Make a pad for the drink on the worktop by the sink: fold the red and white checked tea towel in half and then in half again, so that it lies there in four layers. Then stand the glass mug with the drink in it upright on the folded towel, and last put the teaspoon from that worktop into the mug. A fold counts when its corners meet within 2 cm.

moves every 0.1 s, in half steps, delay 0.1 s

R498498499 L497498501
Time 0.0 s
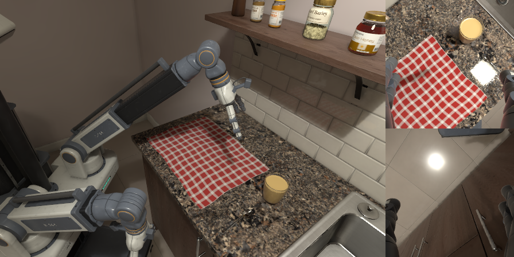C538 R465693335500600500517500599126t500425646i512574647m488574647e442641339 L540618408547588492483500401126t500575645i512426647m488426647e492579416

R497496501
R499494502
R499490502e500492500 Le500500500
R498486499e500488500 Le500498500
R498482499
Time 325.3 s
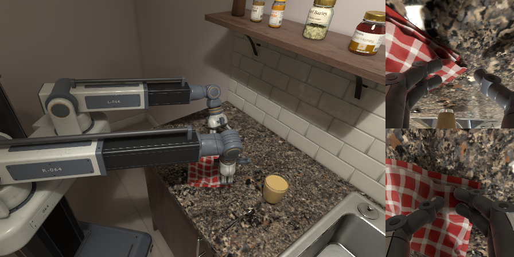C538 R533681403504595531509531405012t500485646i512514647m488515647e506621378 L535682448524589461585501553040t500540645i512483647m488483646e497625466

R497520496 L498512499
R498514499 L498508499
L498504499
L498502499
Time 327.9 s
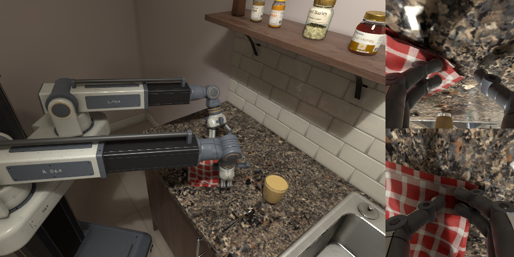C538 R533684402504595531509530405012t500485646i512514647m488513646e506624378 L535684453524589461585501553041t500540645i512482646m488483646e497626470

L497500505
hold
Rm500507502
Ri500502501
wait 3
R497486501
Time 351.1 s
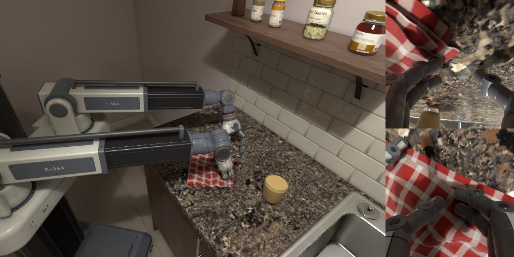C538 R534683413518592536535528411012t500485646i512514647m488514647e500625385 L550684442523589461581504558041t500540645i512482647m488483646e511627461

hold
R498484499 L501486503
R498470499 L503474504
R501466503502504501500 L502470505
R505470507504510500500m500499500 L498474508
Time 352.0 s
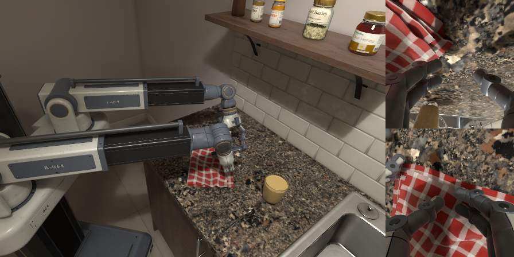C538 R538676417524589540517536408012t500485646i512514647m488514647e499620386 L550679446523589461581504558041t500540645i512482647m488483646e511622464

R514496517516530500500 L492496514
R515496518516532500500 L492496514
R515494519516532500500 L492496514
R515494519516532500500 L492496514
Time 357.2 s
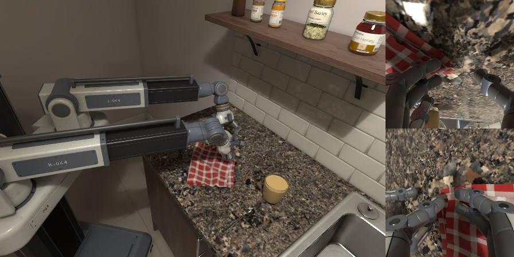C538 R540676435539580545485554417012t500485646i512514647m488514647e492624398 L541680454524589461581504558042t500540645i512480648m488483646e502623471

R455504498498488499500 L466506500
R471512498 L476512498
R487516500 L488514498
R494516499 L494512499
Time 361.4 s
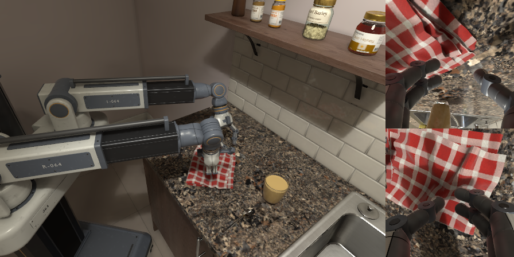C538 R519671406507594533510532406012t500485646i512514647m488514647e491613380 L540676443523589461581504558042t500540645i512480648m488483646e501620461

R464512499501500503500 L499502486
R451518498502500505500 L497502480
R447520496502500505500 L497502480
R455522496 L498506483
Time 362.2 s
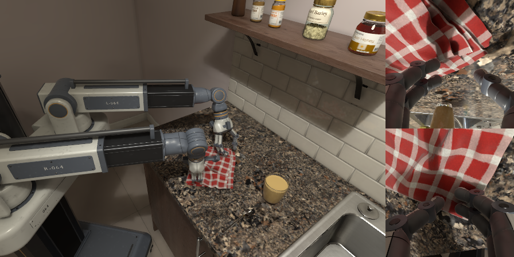C538 R506681406502594534510534406012t500485646i512514647m488514647e480621379 L540680437523589461581504558042t500540645i512480648m488483646e501623457

R496522500 L498510499
R498512499 L498510499
R498504499 L498510499
Rm500501500 L498508499
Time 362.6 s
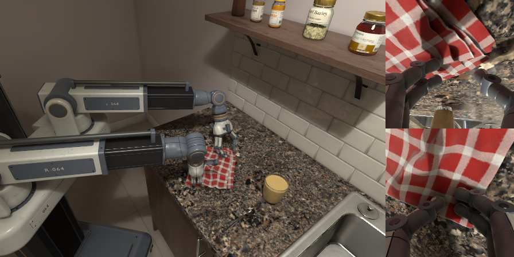C538 R506684406502594534510534406011t500485646i512514647m488513646e480624379 L540682437523589461581504558042t500540645i512480648m488483646e501625456

L499508502
L503504504
Rm500502501 L503498506
Ri500501500m500503501 L505498507
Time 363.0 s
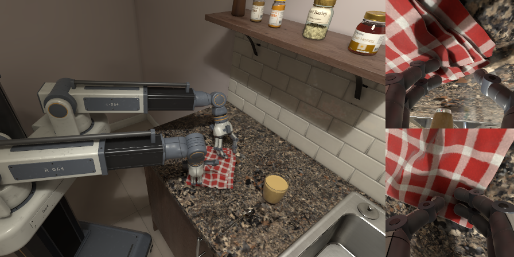C538 R505684406502594534510534406011t500485646i512513647m488513646e480624379 L541684438523589461581504558042t500540645i512479648m488483646e502626457

L507498508
L507498508
Rm500503501 L507498508
L505498507
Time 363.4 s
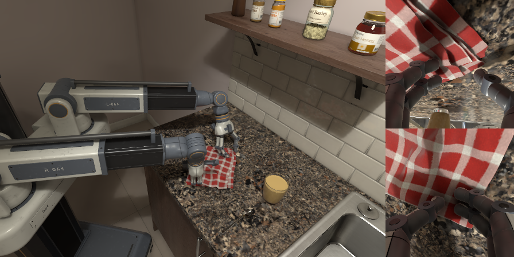C538 R505684406502594534510534406011t500485646i512514646m488513646e480624379 L543684440523589461581504558042t500540645i512479648m488483646e504626459

R498500499m500504501 L505498507
L507498508
Ri500502501m500504502 L506498506
L503498504
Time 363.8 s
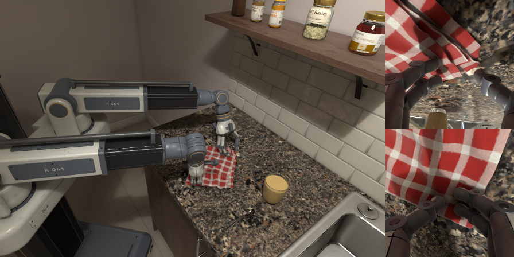C538 R505684406502594534510534406011t500485646i512514646m488513646e480624379 L544684441523589461581504558043t500540645i512478648m488483646e505626460

hold
Rm500505502
hold
R498498499
R498486499
R498470499m500505502
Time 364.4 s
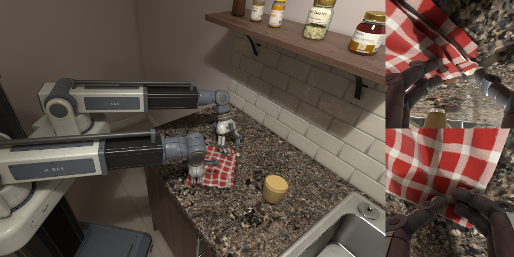C538 R505683406502594534510534406012t500485646i512514647m488514647e480623379 L544684441523589461581504558043t500540645i512478648m488483646e506626460

R503460499i500500499m500502501
R510460499m500498499
R531470497501500498500i500499500m500497499
R553482495500502496500m500497499
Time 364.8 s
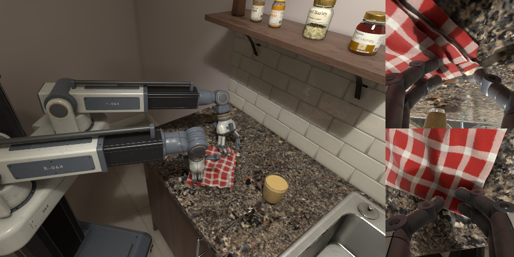C538 R507676406503594534510534406014t500485646i512515646m488517648e483617379 L544684441523589461581504558042t500540645i512479648m488483646e506626460

R567488493500502496500
R570492493500500496500
R573494492501500494500
R572494494501502494500
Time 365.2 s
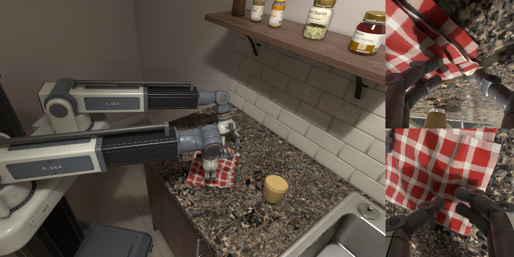C538 R522674404506594534510534406013t500485646i512514647m488515647e496616378 L544684441523589461581504558042t500540645i512479648m488483646e506626460

R566494492501502494500
R558496493
R547502494500500496500
R537506495
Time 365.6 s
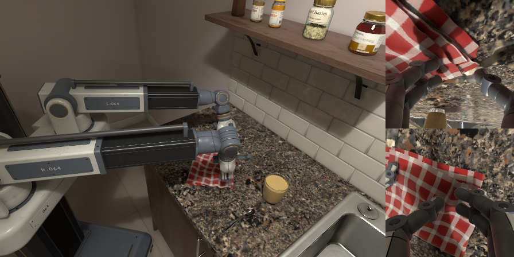C538 R537674403509593535510534406012t500485646i512514647m488515647e507616377 L544684441523589461581504558042t500540645i512479648m488483646e506626460

R528508495
R524506497
R514502499
hold
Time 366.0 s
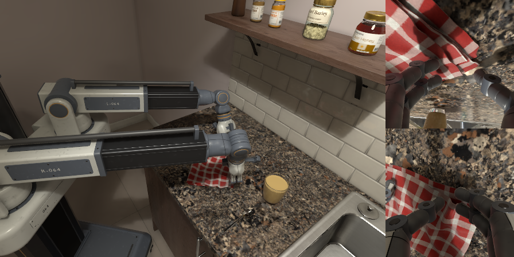C538 R543676402510593535511534406012t500485646i512514647m488515647e513618377 L544684441523589461581504558042t500540645i512479648m488483646e506626460

hold
hold
R501510498
R503524499
R503526499
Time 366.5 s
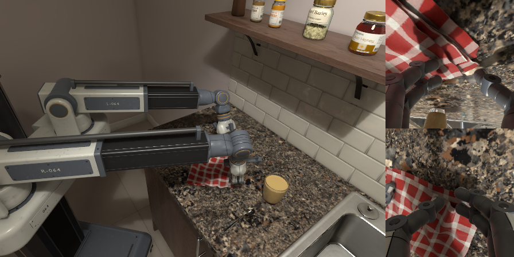C538 R544678402510593535511534406012t500485646i512514647m488515647e513620376 L544684441523589461581504558042t500540645i512479648m488483646e506626460

R501522498
R499516497
R498512499
R498506499 L499498502
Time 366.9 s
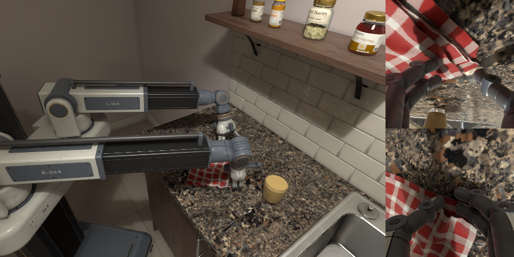C538 R544683402510593535511534406012t500485646i512514647m488515647e514624376 L544684441523589461581504558042t500540645i512479648m488483646e506626460

R497502501 L497498505
R497502501 L495498509
Rm500501500 L495498509
L497498510
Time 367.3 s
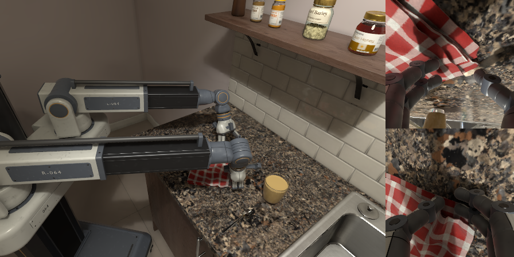C538 R544684402510593535511534406011t500485646i512514647m488513646e513625376 L544684443523589461581504558042t500540645i512479648m488483646e505626462

L496498511
Rm500503501 L494498511
R498498499 L494498511
L497498510
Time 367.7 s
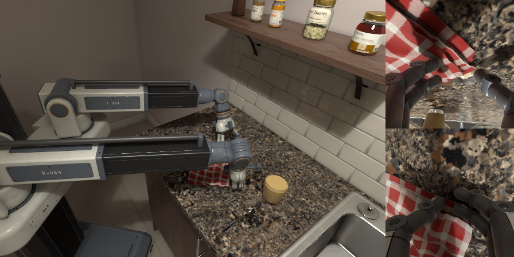C538 R544684402510593535511534406011t500485646i512514647m488512646e513625376 L543684445523589461581504558042t500540645i512479648m488483646e505626463

Rm500504502 L497498510
L496498511
Rm500505502 L494498511
L495498509
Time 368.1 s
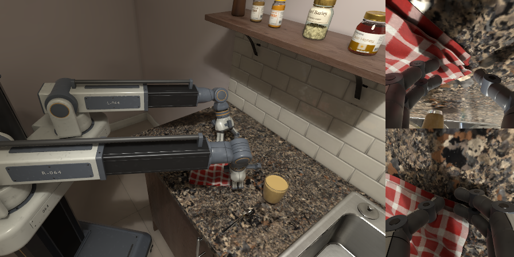C538 R544684402510593535511534406011t500485646i512514647m488512646e514625376 L543684447523589461581504558042t500540645i512479648m488483646e504626465

L495498509
Rm500506502
hold
hold
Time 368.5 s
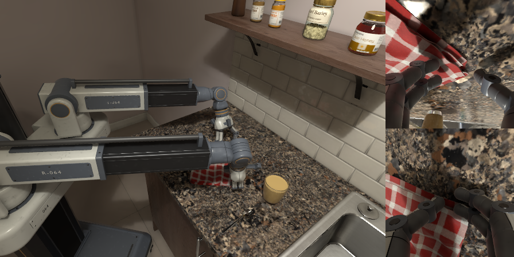C538 R544684402510593535511534406011t500485646i512514647m488513646e514625376 L542684449523589461581504558042t500540645i512479648m488483646e504626466

Rm500506502 L498498504
Rm500507502 L498498508
L499498511
L497498510
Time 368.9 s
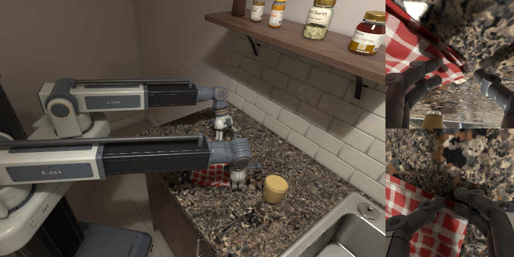C538 R544684402510593535511534406012t500485646i512514647m488513646e514625376 L542684450523589461581504558042t500540645i512479648m488483646e504626468

L496492507
L497486505
Rm500507503 L497480505
L494478506
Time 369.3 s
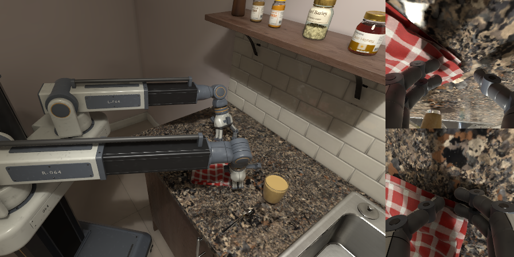C538 R544684402510593535511534406012t500485646i512514647m488513646e514625376 L542682452523589461581504558042t500540645i512480648m488483646e504625469

L492482511
Rm500508503 L491490516
Rm500508502 L494494511
hold
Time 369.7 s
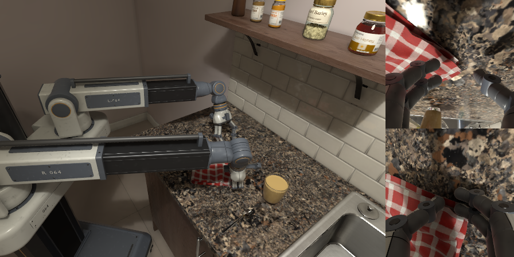C538 R544684402510593535511534406012t500485646i512514647m488513647e514624376 L541680455523589461581504558042t500540645i512480648m488483646e503623471

hold
hold
R498498499 L504502500
R498496499 L513508500
R498488499 L513512500
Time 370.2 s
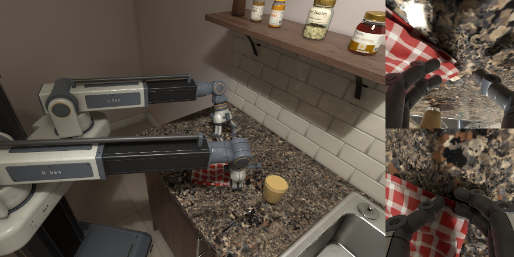C538 R544684402510593535511534406013t500485646i512514647m488515647e514624376 L542681455523589461581504558042t500540645i512480648m488483646e504624471

R498480499 L509510500
R498474499m500503501 L504510500
R497470501m500496499 L503510499
R495472504m500494499 L503508499
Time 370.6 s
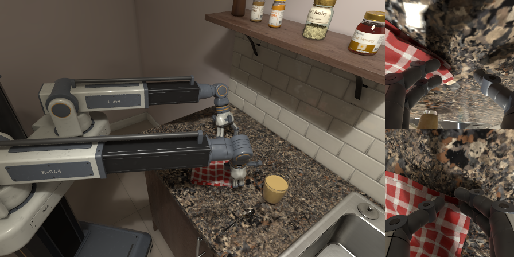C538 R544679402510593535511534406015t500485646i512514647m488520648e513620376 L544684455523589461581504558042t500540645i512480648m488483646e506626472

R490476510502500501500m500494498 L501506498
R482484529505500503500 L501506498
R473490549507500504500
R465494565511498506500
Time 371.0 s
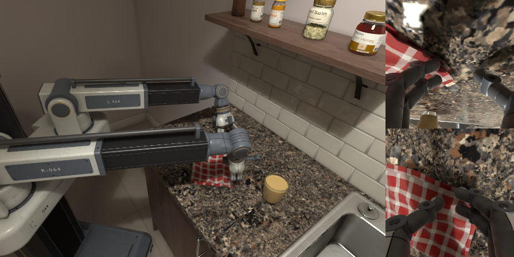C538 R541676409508592537510537407012t500485646i512514647m488514647e511618380 L544684455523589461581505558042t500540645i512480647m488483646e507627472

R458496573512498507500
R456498576511498508500
R455498578511498508500
R455500578512498507500
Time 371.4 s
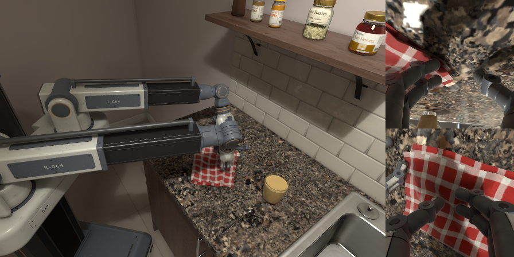C538 R531676425503589545509545411012t500485646i512514647m488514646e506620390 L545684455523589461581505558042t500540645i512479647m488483646e507627472

R457500579512498507500
R460500574511498506500
R466502566511498506500
R478508552
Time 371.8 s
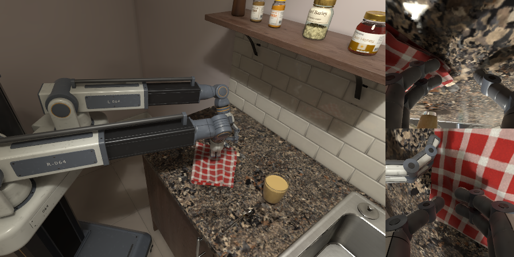C538 R523676441498585552508552415012t500485646i512514647m488514646e501622400 L544684455523589461581505558042t500540645i512479647m488483646e507627472

R493514537504500502500
R501518528
R505520523
R503520515
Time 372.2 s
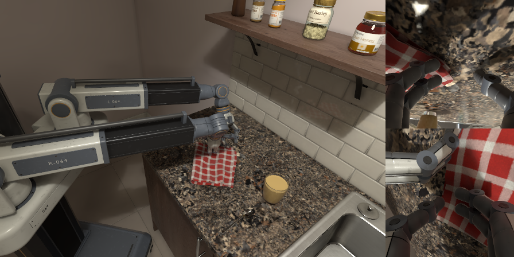C538 R522680448497585553508553416012t500485646i512514647m488514646e501626406 L545684455523589461581505558042t500540645i512479647m488483646e507627472

R501516507
R500512500
R498510499
R492506498
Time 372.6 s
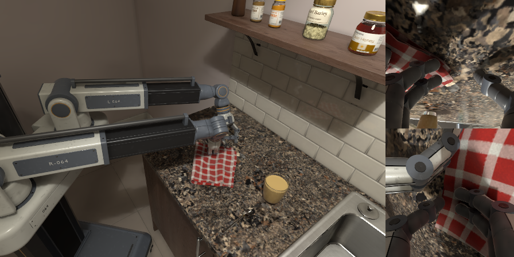C538 R522684449497585553508553416012t500485646i512514647m488514646e501629407 L545684455523589461581505558042t500540645i512479647m488483646e507627472

R486502497
R481500497i500501500m500501501
R479500497
R479500497i500502500m500502501
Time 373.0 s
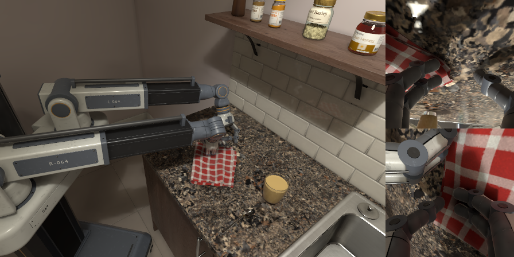C538 R519684449497585553508553416011t500485646i512513646m488513646e498629406 L545684455523589461581505558042t500540645i512479647m488483646e507627472

R480500496
R481500497m500503501
R481500497i500503501
R480500496
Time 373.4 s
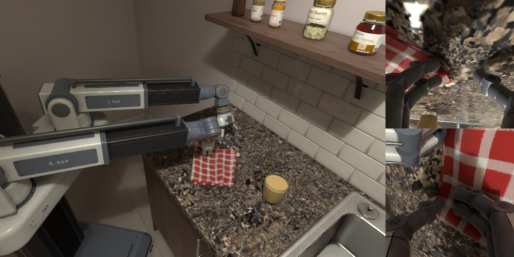C538 R515684448497585553508553416011t500485646i512513646m488512646e494629406 L545684455523589461581505558042t500540645i512479647m488483646e507627472

R480500496m500504501
R480500498
R480500498
R480500496m500505502
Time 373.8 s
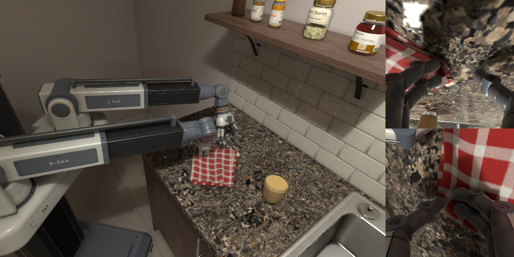C538 R512684448498585553508553416011t500485646i512514646m488513646e491629405 L544684455523589461581505558042t500540645i512479647m488483646e507627472

R480500496
R479500497m500505502
R480502498
R487502500
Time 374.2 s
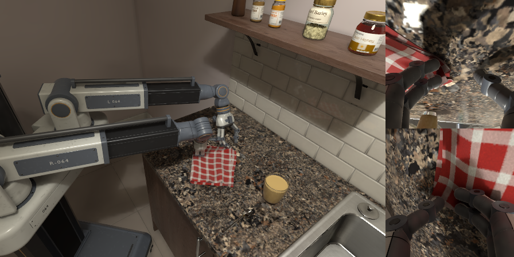C538 R508683447498585553508553416012t500485646i512514646m488513647e487629404 L544684455523589461581505558042t500540645i512479647m488483646e507627472

hold
Ri500503501
Rm500505501
R496500500
R496488500
R496474500m500505502
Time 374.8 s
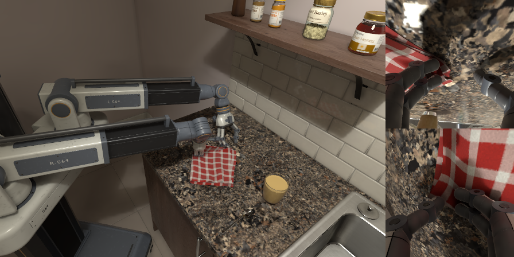C538 R507683447497585553508553416013t500485646i512515647m488516647e486628404 L544684455523589461581505558042t500540645i512479647m488483646e507627472

R504468505500502500500i500501501m500501501
R513472514502506501500i500499500m500497500
R523482524502510501500m500496499
R529494527500514500500i500498499
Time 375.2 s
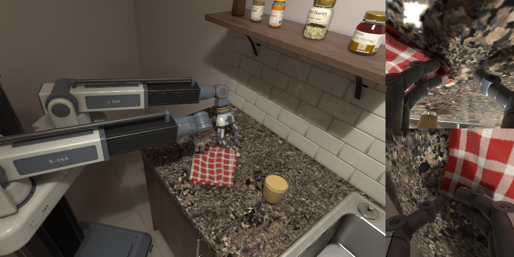C538 R510678450499584554504554416014t500485646i512516647m488516648e488624407 L544684455523589461581505558042t500540645i512479647m488483646e507627472

R532500529500516500500
R529502527502514501500
R524508522
R517512514501502498500
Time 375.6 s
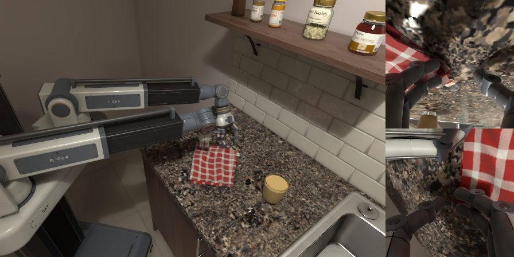C538 R516679456503584554496554416013t500485646i512514647m488515647e492625412 L545684455523589461581505558042t500540645i512479647m488483646e507627472

R509508505
hold
R500498500
hold
hold
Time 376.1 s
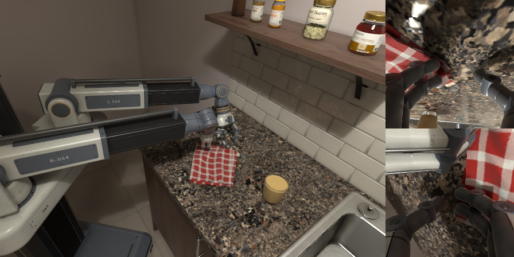C538 R517680457504584554497554416013t500485646i512514647m488515647e493626413 L545684455523589461581505558042t500540645i512479647m488483646e507627472

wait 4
R501488494t500492500i500508500m500508500
R500478488t500483500i500516500m500516500
R499476486t500476500i500524500m500524500
R500478487498500499500t500473500i500527500m500527500
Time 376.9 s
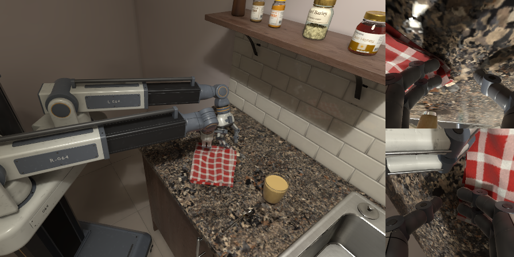C538 R518677455504584554497554416032t500475646i512524647m488524647e493623411 L545684455523589461581505558042t500540645i512479647m488483646e507627472

R502484488494496494500t500472500i500528500m500528500
R502490492491494491500t500476499i500525499m500525499
R503494495488492489500t500484499i500517499
R503496495488492489500
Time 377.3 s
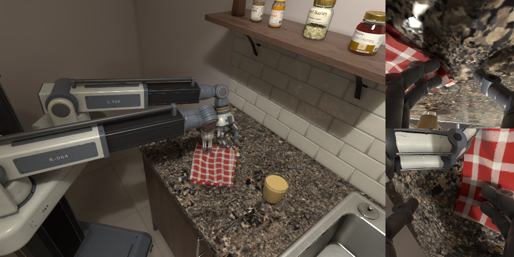C538 R518675453507586550502550413095t500443646i512555647m488555647e492620412 L545684455523589461581505558042t500540645i512479647m488483646e507627472

R502498492488492489500i500503500
R502498492489492487500
R502498492489492487500
R503498490488492489500
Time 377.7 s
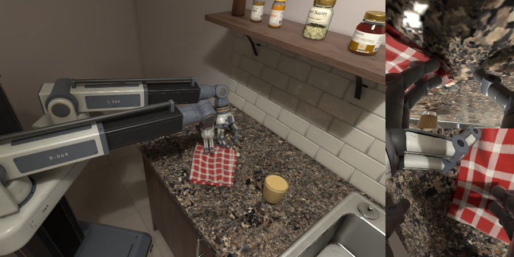C538 R519675452512590543511542410105t500438645i512560647m488560647e490619414 L545684455523589461581505558042t500540645i512479647m488483646e507627472

R505498491488492489500
R504498493489492487500
R504498493487490486500
R502498492486490488500
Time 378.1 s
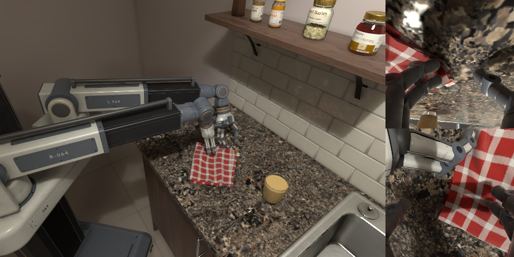C538 R520675450518592536521532408105t500438645i512560647m488560647e487618416 L545684455523589461581505558042t500540645i512479647m488483646e507627472

R502498492488492489500
R504498493489492487500
R504498493489492487500
R502498492488492489500
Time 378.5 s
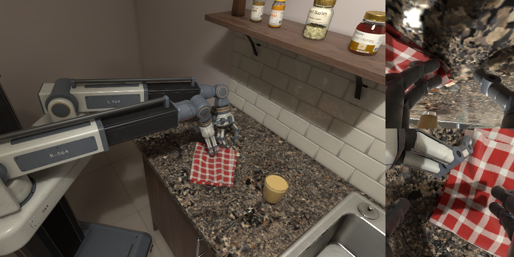C538 R521675448524593529529521407105t500438645i512560647m488560647e485617418 L545684455523589461581505558042t500540645i512479647m488483646e507627472

R503498490488492489500
R505500491489492487500
R502500492489492487500
R502498492488492489500
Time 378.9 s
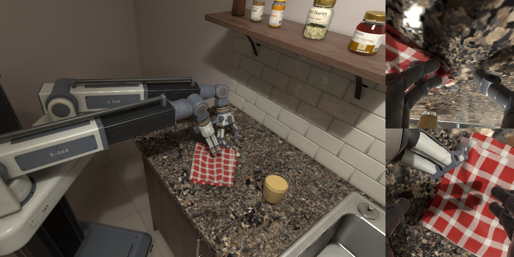C538 R522675446531593522537510407105t500438645i512560647m488560647e482618420 L545684455523589461581505558042t500540645i512479647m488483646e507627472

R502498492488492489500
R504500493489492487500
R502500492489492487500
R503498490488492489500
